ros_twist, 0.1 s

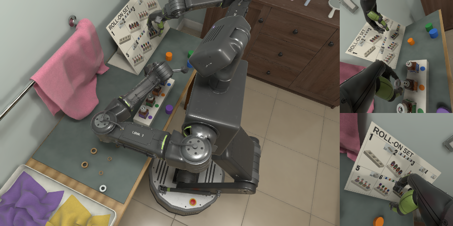R 351 -427 982, 0 1 -100, 91 -42 -1, 33, tips 15 23 124, 23 71 125, 6 71 125, -10 41 66, -21 39 60. L 279 -171 920, 8 5 -100, -50 87 0, 12, tips 15 -27 124, 15 -64 125, 7 -44 63, -10 -42 56, -22 -42 51. Base. Camera 95 491 1836, 7 -49 -87, -97 -25 6

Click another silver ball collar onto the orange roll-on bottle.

right_twist: {linear: {x: 0.000, y: 0.000, z: 0.000}, angular: {x: 0.00, y: 0.00, z: 0.00}}
right_gripper: {position: 0.033}
right_thumb: {thumb_x: 0.000, thumb_y: 0.000, thumb_z: 0.000}
right_index: {index_x: 0.000, index_y: 0.000, index_z: 0.000}
right_middle: {middle_x: 0.000, middle_y: 0.000, middle_z: 0.000}
right_ring: {ring_x: 0.000, ring_y: 0.000, ring_z: 0.000}
right_little: {little_x: 0.000, little_y: 0.000, little_z: 0.000}
left_twist: {linear: {x: -0.009, y: -0.018, z: -0.015}, angular: {x: 0.00, y: 0.00, z: 0.00}}
left_gripper: {position: 0.000}
left_thumb: {thumb_x: 0.000, thumb_y: 0.000, thumb_z: 0.000}
left_index: {index_x: 0.000, index_y: 0.000, index_z: 0.000}
left_middle: {middle_x: 0.000, middle_y: 0.000, middle_z: 0.000}
left_ring: {ring_x: 0.000, ring_y: 0.000, ring_z: 0.000}
left_little: {little_x: 0.000, little_y: 0.000, little_z: 0.000}
cmd_vel: {linear: {x: 0.000, y: 0.000}, angular: {z: 0.00}}
